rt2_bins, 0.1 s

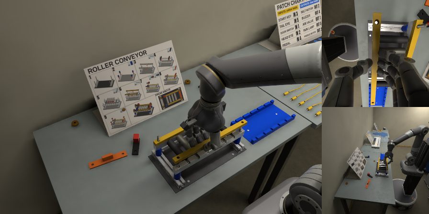R 394 116 957, 2 1 -100, 100 2 2, 12, tips 0 -19 175, 30 15 178, 0 15 177, -30 15 178. Base. Camera -20 523 1635, 64 -38 -67, -52 -85 -1

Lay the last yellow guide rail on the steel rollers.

0 128 128 127 128 128 128 255 128 128 128 128 128 128 128 128 128 128 128 128 128 128 128
